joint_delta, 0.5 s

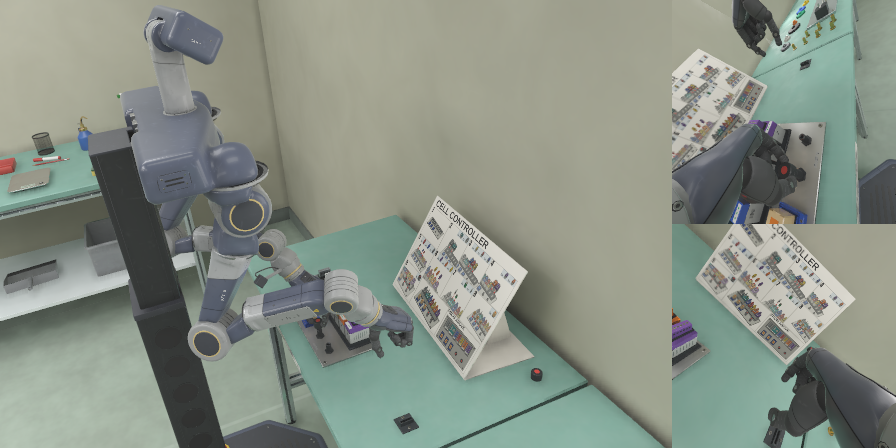R joints -1 -17 37 122 32 -78 -36, 329 -319 143, 0 0 -100, 100 9 0, 26, tips 15 19 124, 15 75 126, 6 43 74, -10 40 66, -21 39 60. L joints 3 -27 -41 108 -8 -51 -17, 243 -53 59, 2 1 -100, -65 76 -1, 10, tips 15 -30 124, 15 -64 126, 6 -45 63, -10 -43 57, -21 -41 52. Torso joints 681. Base. Camera -68 -1171 986, 29 82 -49, 92 -38 -9

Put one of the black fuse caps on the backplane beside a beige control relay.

Rt500500500i500500500m500500500r500500500l500500500 L503506496487500507504490t500492498i501509498m500500500r500500500l500500500
